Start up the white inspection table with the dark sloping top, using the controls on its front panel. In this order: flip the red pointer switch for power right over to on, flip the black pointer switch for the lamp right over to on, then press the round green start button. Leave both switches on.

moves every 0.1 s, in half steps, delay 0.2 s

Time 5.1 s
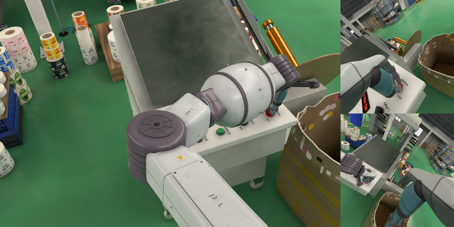C541 R622617441500600499468501595119t521486652i530630654m506630655e718632390 L565695467498600500483499401002t522453653i530430654m506432654e479620363

L496500502499550497500
L497500505498532499500
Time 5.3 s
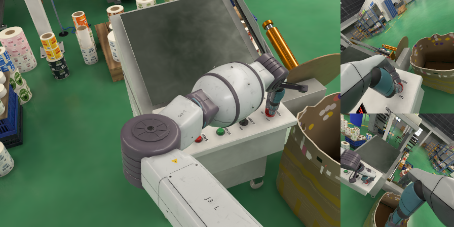C541 R623617441500600499468501595119t521486652i530630654m506630655e718632389 L565695466499600500460500409002t522454653i530430654m506433654e476621361

L497500505498514499500
L497500505501504498500
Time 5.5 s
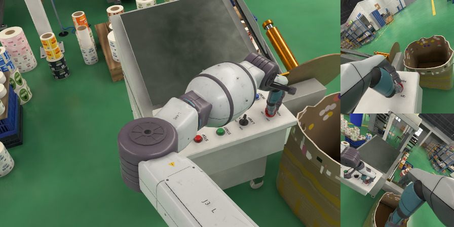C541 R622617441500600499468501595119t521486652i530630654m506630655e718632389 L565695466499600500443500418002t522454653i530430654m506433654e476623361

hold
hold
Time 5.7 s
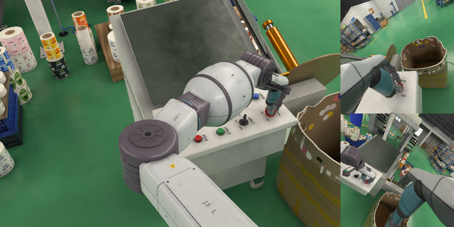C541 R623617441500600499468501595119t521486652i530630654m506630655e718632389 L565695466500600500438500422002t523454653i530430654m506434654e476624361

L498496503500498500500t500488496i500508497m500503498
L498490503500494500500t500501500i500501500m500501500
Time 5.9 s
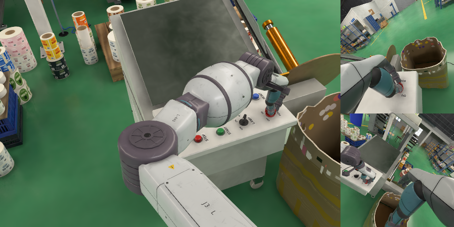C541 R623617441500600499468501595119t521486652i530630654m506630655e718632389 L565695466500600500438500422002t523454653i530430654m506434654e475624361

L498476503500486500500i500499500m500499500
L496462502500474500500
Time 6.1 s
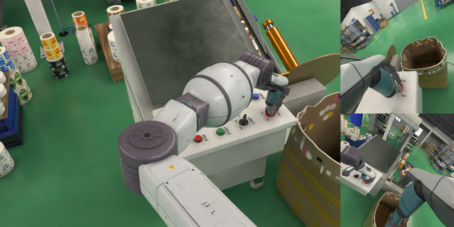C541 R623617441500600499468501595119t521486652i530630654m506630655e718632389 L565694466500600500438500422002t523454653i530429654m506433654e475624361

L490460497500464500500t500499500i500498500m500499500e495456497
L482468494500454500500t499503500i500496500m500494500e489464491
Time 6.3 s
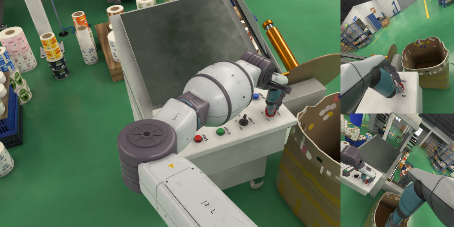C541 R622617441500600499468501595119t521486652i530630654m506630655e718632389 L565693467500600500441500419005t523457654i530429655m506433654e475623361

L470478492500440500500t499506500i500493500m500490500e487482490
L462486490500428500500t499508499i500491500m500489500e492484493
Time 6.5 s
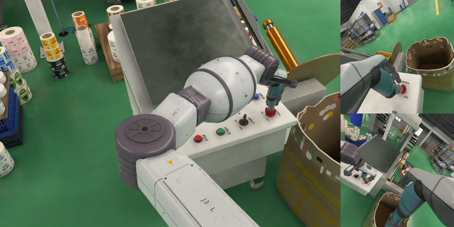C541 R623617441500600499468501595119t521486652i530630654m506630655e718632389 L564688466500600500452500412004t523455654i530428654m506433654e474618360

L456492488500416500500i500494500e503484502
L452494486500404500500t499504500i500498500e518486513
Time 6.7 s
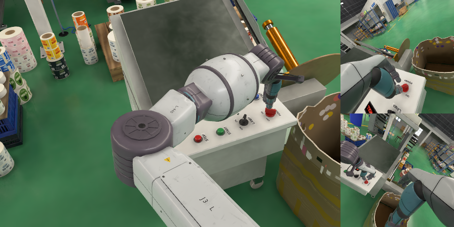C541 R623617441500600499468501595119t521486652i530630654m506630655e718632389 L561686466500600500472500404011t523458654i530425654m506428654e473616359

L449502484499398502500e531492522
L445504487501396503500m500499500e541494528
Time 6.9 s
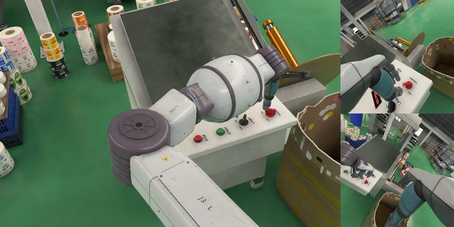C541 R622617441500600499468501595119t521486652i530630654m506630655e718632389 L556684465501600500501500400022t522463653i530420654m506421654e473614359

L448510486498402503500e548504532
L457512487498416503500e544506528
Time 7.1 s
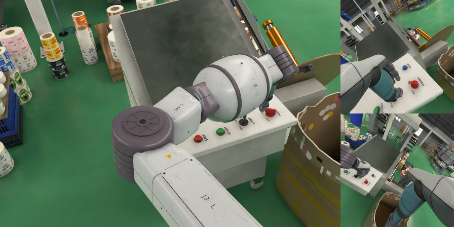C541 R623617441500600499468501595119t521486652i530630654m506630655e718632390 L551684463502600500538500407024t522464653i530420654m506420654e475613360

L471514490498436503500
L482512494498458503500
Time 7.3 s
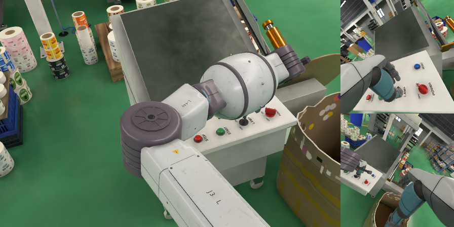C541 R622617441500600499468501595119t521486652i530630654m506630655e718632390 L545685462502600501568499427024t521465653i530420654m506420654e479614363

L492510498498476503500
hold
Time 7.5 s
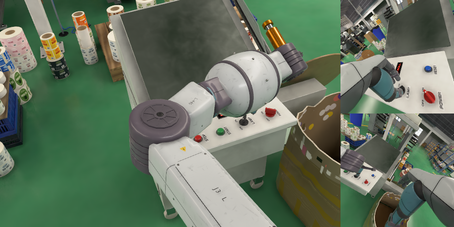C541 R623617441500600499468501595119t521486652i530630654m506630655e718632389 L542686461501600501584500446024t521465653i530420654m506420654e482615365

hold
hold
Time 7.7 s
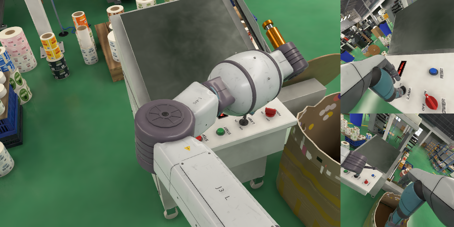C541 R623617441500600499468501595119t521486652i530630654m506630655e718632389 L541687460501600501589500454024t521465653i530420654m506420654e484616366

L499516497t500496500i500502500m500502500
L498532499t500494500i500504500m500504500
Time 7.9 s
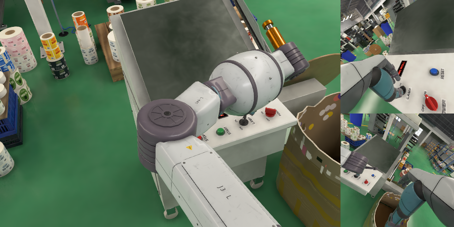C541 R623617441500600499468501595119t521486652i530630654m506630655e718632389 L541688460500600501589500455024t521465653i530420654m506420654e485616367

L498536499i500504500
L500526500t500495500i500504500m500504500
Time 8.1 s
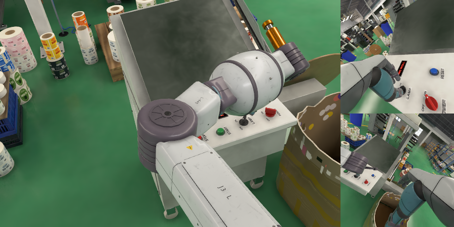C541 R623617441500600499468501595119t521486652i530630654m506630655e718632389 L541688460500600501589500455023t521464653i530420654m506420654e485617367

L500516500t500495500i500505500m500504500e502502501
L500510500t500495500m500504500
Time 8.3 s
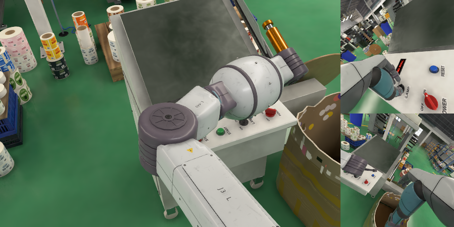C541 R622617441500600499468501595119t521486652i530630654m506630655e718632389 L540692460500600500589500455016t521460653i530423654m506423654e485619367

L500504500500512500500t500495500i500505500m500504500
L501504498498530499500t500500499i500505500m500504500
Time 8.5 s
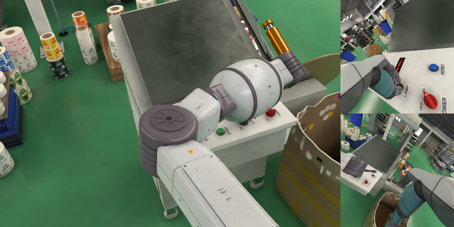C541 R622617441500600499468501595119t521486652i530630654m506630655e718632389 L540695460500600500589500455011t522457654i530426655m506425654e485620367

L500500500500558500500i500503500m500504500e449488468
L501502498500582500500i500500499m500504500
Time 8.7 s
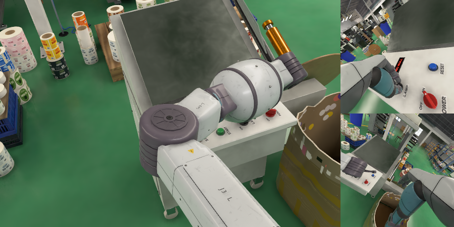C541 R623617441500600499468501595119t521486652i530630654m506630655e718632389 L541695460500600500588500452007t522455654i530428655m506428654e485620367

L502500497500598500500m500504500e423490446
L502500497498606499500i500501500m500501500e423492442
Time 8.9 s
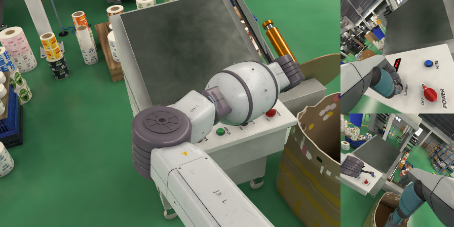C541 R623617441500600499468501595119t521486652i530630654m506630655e718632389 L541695460500600500577500436006t521456653i530429655m506430654e480619364

L500500496499600497500t501492498i500508498m500501499e432494445
L500500496500590496500t501483495i499514496m500503498e448484454
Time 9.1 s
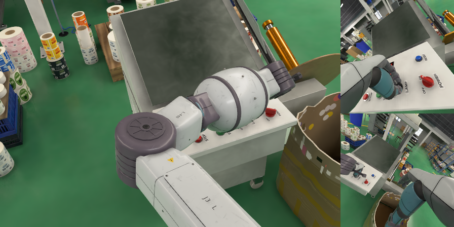C541 R623617441500600499468501595119t521486652i530630654m506630655e718632389 L541695460499600500551500414006t522457653i530428654m506432654e473618359

L499498497500582496500t502477492i499516494m500506497
L498498499502572497500m500507496e475496476
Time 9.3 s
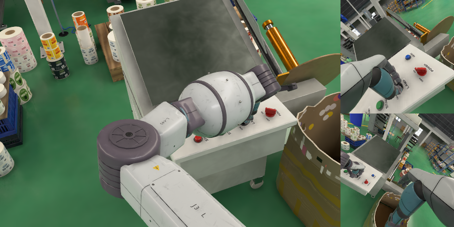C541 R623617441500600499468501595119t521486652i530630654m506630655e718632389 L541695460498600499516499401005t522456653i530429655m506432654e466616353

L497498498501564498500i500515494m500508496
L496498500499558497500
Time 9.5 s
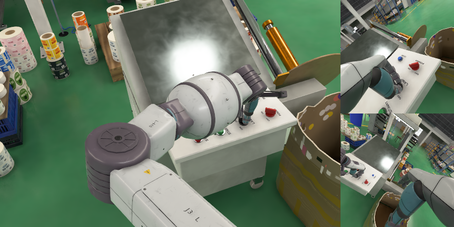C541 R623617441500600499468501595119t521486652i530630654m506630655e718632389 L542695459499600499486499401003t521455653i530431654m506432654e462615350

L497498501499550497500i499515494
L497498501499540497500
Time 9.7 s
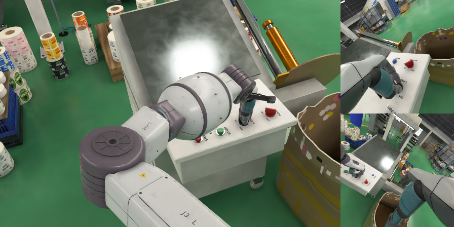C541 R622617441500600499468501595119t521486652i530630654m506630655e718632389 L542695459499600500463500407002t521454653i530431654m506432654e461615348

L497498501501522498500
L497498501500508500500m501505498
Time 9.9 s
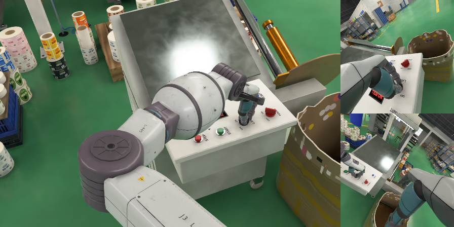C541 R623617441500600499468501595119t521486652i530630654m506630655e718632389 L541695459499600500446500416002t522455653i530431655m505433654e460617348

hold
hold
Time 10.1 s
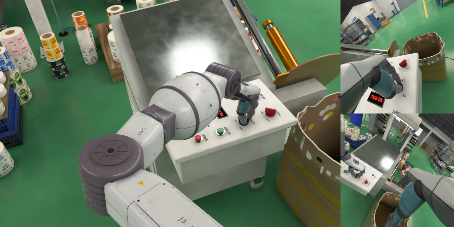C541 R622617441500600499468501595119t521486652i530630654m506630655e718632389 L541695459500600501439500421002t523455653i529431655m505434653e460620348

L497494501500498500500t500485495i500512496m500503498
L497488501500496500500t500495499i500503499m500501500
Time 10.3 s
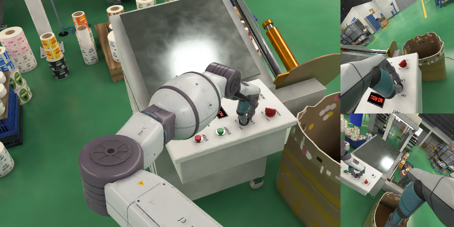C541 R623617441500600499468501595119t521486652i530630654m506630655e718632389 L541695459500600500438500422002t523455653i529430655m506434653e460620348

L497476501500486500500t500501500i500500499m499500500e500472500
L497460501500478500500i500500499m500500499e498460496
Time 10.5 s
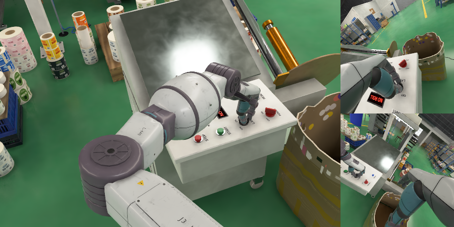C541 R623617441500600499468501595119t521486652i530630654m506630655e718632389 L541695459500600500438500421002t523455653i529430655m506434654e460620348

L490452497500482500500t500501500i500499500m500500499e493462492
L480464486497490501500t499503500i500496501m500495500e489470487
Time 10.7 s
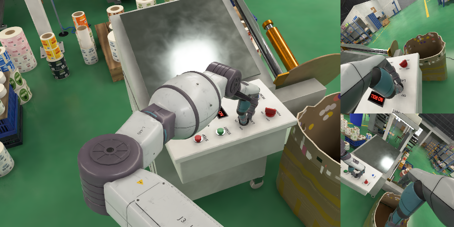C541 R622618441500600499468501595119t521486652i530630654m506630655e718632389 L541694459500600500442500419004t523456653i530429655m506433654e460618348

L459476479494490503500t499507500i500493500m500490501
L442482473490484506500t499509500i500491500m500488501
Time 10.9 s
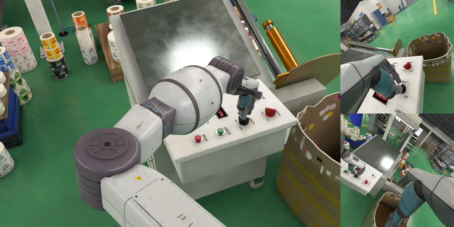C541 R623617441500600499468501595119t521486652i530630654m506630655e718632390 L540689458500600500448500415004t523456653i530430654m506433653e459613347

L436490468487480506500t499506500
L434498467485480505500e478478471
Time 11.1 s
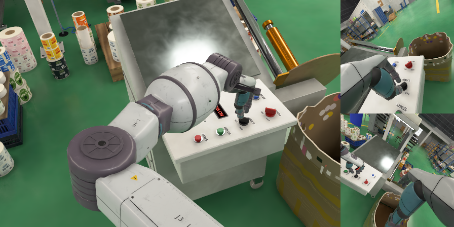C541 R623617441500600499468501595119t521486652i530630654m506630655e718632389 L537686456499600498451498413011t522459653i530426655m505429654e457610344

L435510469488480505500i500499500
L438520471488482505500
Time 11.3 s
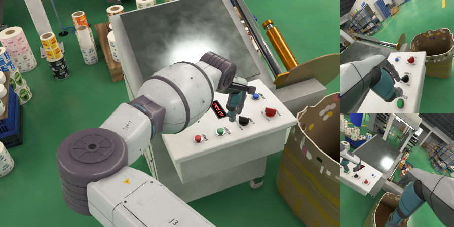C541 R623617441500600499468501595119t521486652i530630654m506630655e718632389 L530685453497600494458493410022t521464653i530420655m505421654e454609341

L455528479490486506500
L472530488494490503500
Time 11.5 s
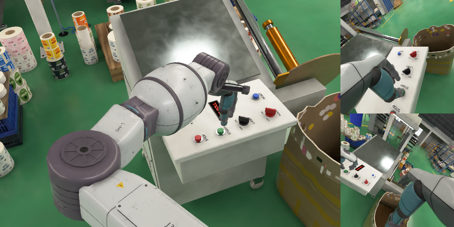C541 R623617441500600499468501595119t521486652i530630654m506630655e718632389 L523685449496599489465489407024t521464653i530419655m505420654e452607338

L490530494496496502500
L498526499
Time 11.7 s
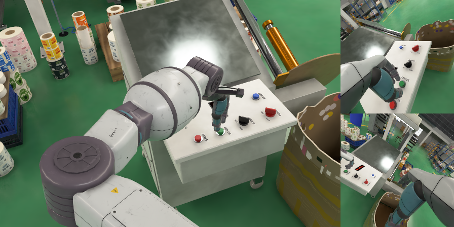C541 R622617441500600499468501595119t521486652i530630654m506630655e718632389 L517688446496599485470484406024t521465653i530420655m505420654e450607336

L502520501e502504504
L500514500e502502504
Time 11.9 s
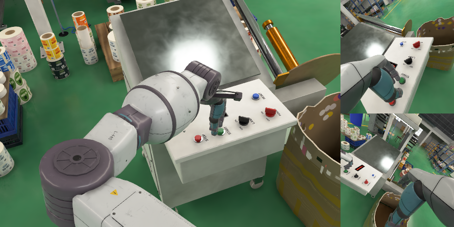C541 R622617441500600499468501595119t521486652i530630654m506630655e718632389 L516691446495599484472483405024t521465653i530420655m505420654e450609336

L500510500e500502500
L500512500e500504500
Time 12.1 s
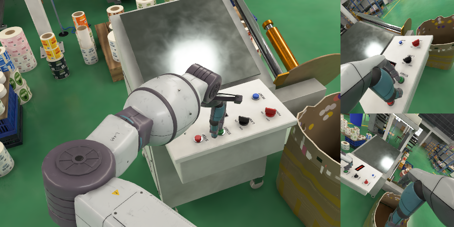C541 R622617441500600499468501595119t521486652i530630654m506630655e718632390 L516694446495598483472483406024t521465653i530420655m505420654e450609336

Le500502500
hold
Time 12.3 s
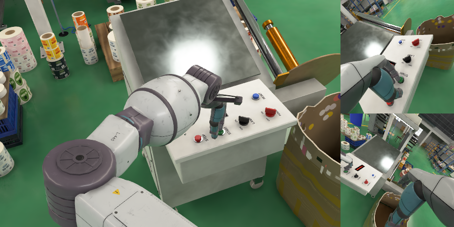C541 R623617441500600499468501595119t521486652i530630654m506630655e718632389 L516694446495599484472483406024t521465653i530420655m505420654e450610336

hold
L499482497t500504500i501494500m500496500
L500456493t500507500i501489500m500492500
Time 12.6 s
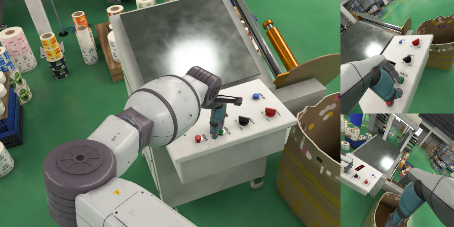C541 R623617441500600499468501595119t521486652i530630654m506630655e718632389 L516695446495599484472483406024t521465653i529421654m505420654e450610336

L499428486t500510500i501485500m500489500e493464484
L500412477t500511500i500489500m500489500e487456474
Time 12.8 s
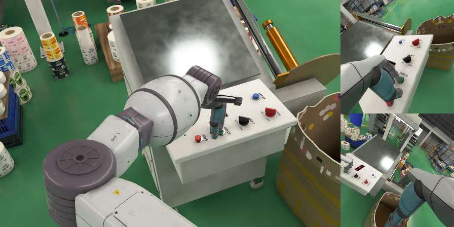C541 R623617441500600499468501595119t521486652i530630654m506630655e718632389 L516694446495599484472483406025t521465653i530420654m505419654e450609336

L498408464t500511500i499491500m500489500e482456467
L495420453t500511500i499492500m500489500e478460458
